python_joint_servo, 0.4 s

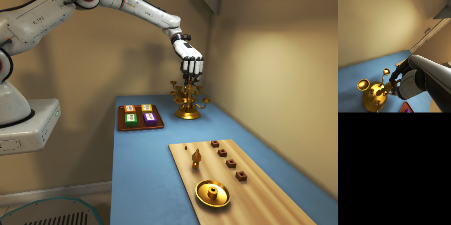R joints -24 48 58 -70 95 72, 771 151 174, 1 -6 -100, 38 -92 5, 0, tips 8 50 177, 32 79 178, 10 63 100, -14 58 89, -30 57 80. Torso joints 505. Base. Camera 393 -678 392, 29 87 -39, 95 -30 5
arm.servo_j([-0.413, 0.836, 1.010, -1.213, 1.654, 1.260])
arm.gripper.move(0.000)
arm.move_thumb(0.008, 0.050, 0.177)
arm.move_index(0.032, 0.079, 0.178)
arm.move_middle(0.010, 0.063, 0.100)
arm.move_ring(-0.014, 0.058, 0.089)
arm.move_little(-0.030, 0.057, 0.080)
torso.move(0.505)
base.move(0.000, 0.000, 0.000)

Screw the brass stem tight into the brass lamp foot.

arm.servo_j([-0.413, 0.839, 1.004, -1.215, 1.662, 1.258])
arm.move_thumb(0.026, 0.064, 0.172)
arm.move_index(0.025, 0.067, 0.173)
arm.move_middle(0.010, 0.063, 0.101)
